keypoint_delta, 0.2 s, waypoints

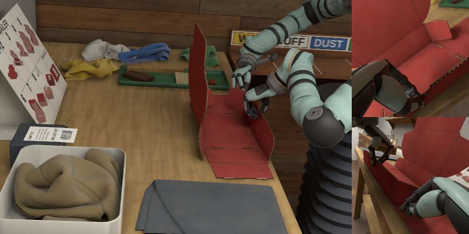R 256 605 1580, 15 82 -55, -74 -28 -61, 0, tips 11 47 100, 17 36 103, 2 39 104. L 257 588 1394, 5 96 26, 100 -6 7, 0, tips 14 -19 104, 16 -27 98, 4 -29 100. Base. Camera 645, 3 40 92, 100 -7 0

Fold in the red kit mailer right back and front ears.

R486499493509500504503497497t504510494i499492496m502496498 L500503500500500501500500501t504476493i498513490m500501499 B500500500
